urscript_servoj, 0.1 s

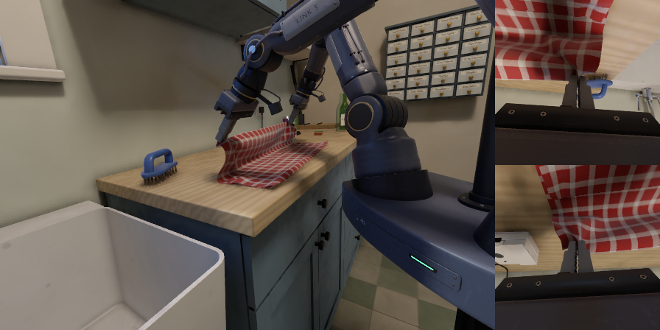R joints 70 10 -33 83 40 60 -78, 88 -717 1037, 36 -29 -89, 64 77 0, 3. L joints -78 59 -37 76 18 33 3, 442 -290 1036, 47 -39 -79, 65 76 0, 3. Torso joints 500. Camera 473 313 1095, -15 -96 -23, -98 17 -8
servoj([1.2289, 0.1756, -0.5785, 1.4562, 0.6921, 1.0408, -1.3564]) # right
rq_move(248) # right
servoj([-1.3664, 1.0240, -0.6541, 1.3221, 0.3181, 0.5724, 0.0532]) # left
rq_move(249) # left
set_torso([0.500])

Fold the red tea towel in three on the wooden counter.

servoj([1.3639, 0.1160, -0.5921, 1.6350, 0.9474, 1.0472, -1.6844]) # right
rq_move(241) # right
servoj([-1.4827, 0.9267, -0.6834, 1.5972, 0.3145, 0.3253, 0.0691]) # left
rq_move(245) # left
